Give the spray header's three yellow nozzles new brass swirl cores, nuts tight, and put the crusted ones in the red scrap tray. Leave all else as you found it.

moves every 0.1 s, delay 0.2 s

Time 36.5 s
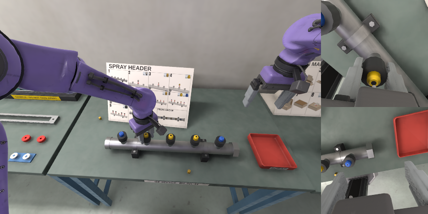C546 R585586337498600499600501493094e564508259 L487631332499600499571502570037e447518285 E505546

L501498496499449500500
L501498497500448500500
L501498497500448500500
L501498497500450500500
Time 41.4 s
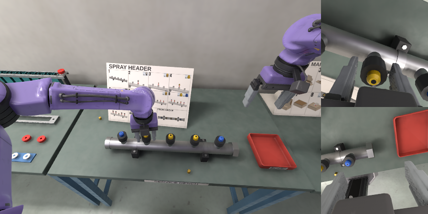C546 R585586337498600499600501493094e564508260 L485631335502600500400502507052e410554303 E505546

hold
hold
L500500500500502500500
hold
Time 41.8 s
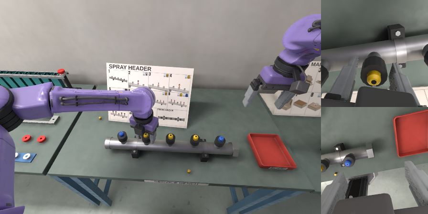C546 R585586337498600499600501493094e564508260 L486631334502600499409502541052e409557304 E505546

hold
L500500500500500500460
L500500500500500500460
L500500499500500500460
hold
L500500499500500500460
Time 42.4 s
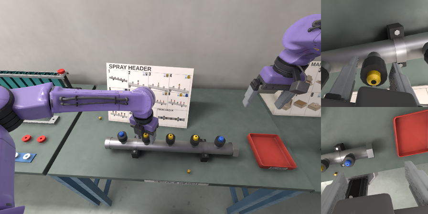C546 R585586337498600499600501493094e564508260 L486631335502600499409502542051e409557304 E505546

L500500500500500500490
L500500500500500500490
L500500500500500500490
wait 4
L500500500500493500500
L500500500500484500500
L500500500500472500500
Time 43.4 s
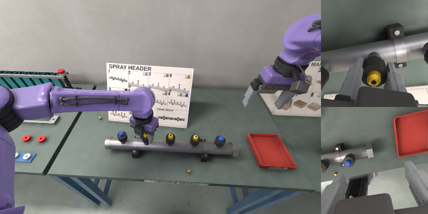C546 R585586337498600499600501493094e564508260 L486631334502600499409502542036e409557304 E505546

L500499500500462500500e503490498
L500499500500455500500
L500499500500452500500
L499499500500451500500
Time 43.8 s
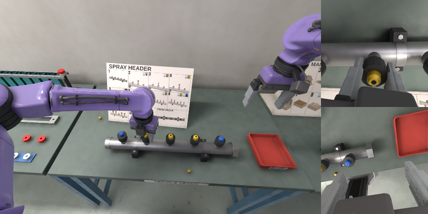C546 R585586337498600499600501493094e564508260 L485631335502600500401502514036e410554303 E505546

L499499500500451500500e506485497
L499499500500451500500
L499498500500451500500
L499498500500451500500e507484496
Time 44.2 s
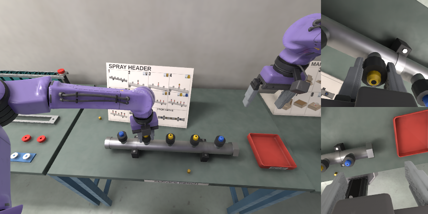C546 R585586337498600499600502493094e564508260 L484631334502600501407502463036e412549302 E505546

L499498500500451500500
L499498500500451500500
L499498500500451500500e509483495
L499498500500451500500
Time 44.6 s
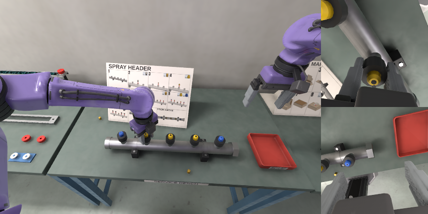C546 R585586337498600499600502493094e564508259 L484631333501600502444502417036e415544301 E505546

L499498500500452500500
L499497499500459500500e509485495
L499497499500467500500
L498497499500479500500
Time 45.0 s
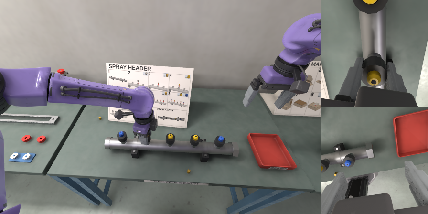C546 R585586337498600499600502493094e564508259 L484631333500600502491502400036e418539300 E505546

hold
hold
hold
hold
